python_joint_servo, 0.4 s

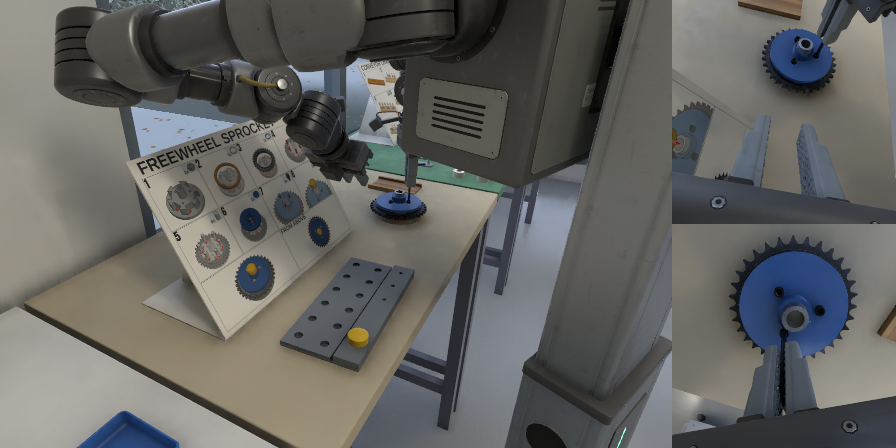R joints 89 20 -113 122 -70 -12 132, 393 -147 973, -1 -1 -100, 85 -52 0, 5. L joints 79 35 -112 136 -24 -39 -91, 374 38 1030, 24 -66 -71, -94 -34 0, 24. Torso joints 871. Base. Camera -264 600 1358, 70 -56 -45, -63 -78 0
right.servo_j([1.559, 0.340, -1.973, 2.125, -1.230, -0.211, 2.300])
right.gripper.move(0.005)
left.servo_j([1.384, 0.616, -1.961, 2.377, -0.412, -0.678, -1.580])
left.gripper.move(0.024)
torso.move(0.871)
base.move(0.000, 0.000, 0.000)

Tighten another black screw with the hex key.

right.servo_j([1.559, 0.341, -1.976, 2.124, -1.226, -0.215, 2.194])
right.gripper.move(0.000)
left.servo_j([1.385, 0.616, -1.961, 2.377, -0.413, -0.678, -1.578])
